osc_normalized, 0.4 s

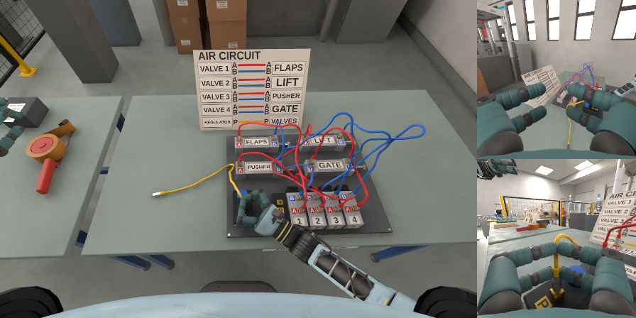R 375 0 934, 59 80 9, 81 -59 -1, 0, tips 19 -6 109, 19 6 109, -19 10 106, -19 -11 106. L 427 423 1228, 50 -87 0, -87 -50 0, 26, tips 19 21 109, 19 -21 109, -19 -21 109, -19 21 109. Base. Head 0 57. Camera 120 2 1541, 54 0 -84, 0 -100 0

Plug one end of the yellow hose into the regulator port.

[-0.001, -0.005, -0.040, 0.000, 0.000, 0.000, 0.99, 0.000, 0.000, 0.000, 0.000, 0.000, 0.000, 0.000, 0.000, 0.000, 0.000, 0.000, 0.000, -0.002, 0.000, 0.001, 0.000, 0.000, 0.000, 0.54, 0.000, 0.000, 0.000, 0.000, 0.000, 0.000, 0.000, 0.000, 0.000, 0.000, 0.000, 0.000, 0.000, 0.000, 0.000, 0.000, 0.000]
